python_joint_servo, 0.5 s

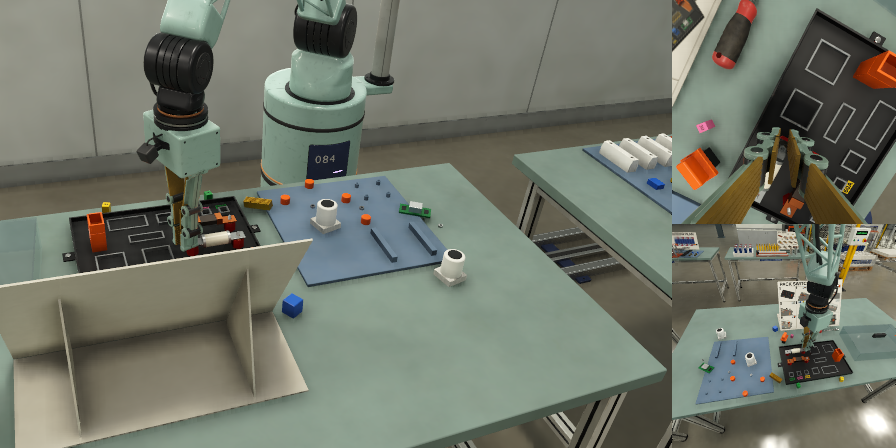R joints 41 38 101 0 41 29, 620 -507 856, 0 0 -100, -94 -35 0, 13. Torso joints 5. Base. Camera 1671 -719 1617, -74 37 -56, 38 92 10
arm.servo_j([0.710, 0.662, 1.759, 0.001, 0.723, 0.508])
arm.gripper.move(0.013)
torso.move(0.005)
base.move(0.000, 0.000, 0.000)

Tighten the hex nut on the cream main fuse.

arm.servo_j([0.701, 0.664, 1.754, 0.010, 0.725, -0.166])
arm.gripper.move(0.000)
